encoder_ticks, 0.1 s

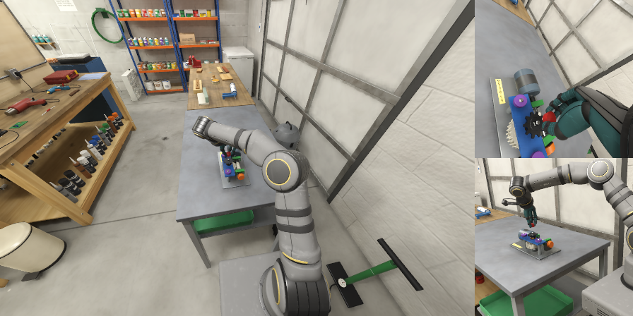R joints 8 40 51 74 113 -86 -77, 560 108 143, 0 0 -100, 54 -84 0, 13, tips 13 26 104, 21 52 105, 4 53 105. Torso joints 530. Base. Camera 22 147 627, 72 -11 -69, -15 -99 0
2143,2503,2624,2889,3335,1064,1168,13,13,26,104,21,52,105,4,53,105,530,0,0,2048

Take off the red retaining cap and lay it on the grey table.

2119,2489,2634,2934,3345,1054,1223,0,14,47,96,18,43,102,4,43,101,530,0,0,2048
